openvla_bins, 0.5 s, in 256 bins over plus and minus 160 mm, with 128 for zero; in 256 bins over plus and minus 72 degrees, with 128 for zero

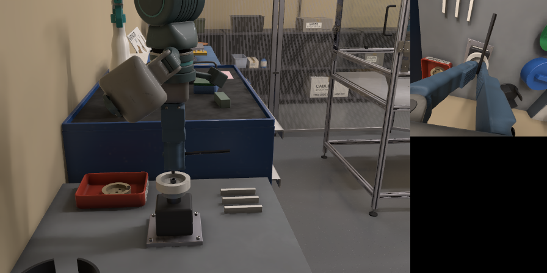R -49 39 661, 0 94 35, 5 35 -94, 4. Camera 392, 0 -94 -34

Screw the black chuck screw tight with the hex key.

128 127 132 127 33 93 0
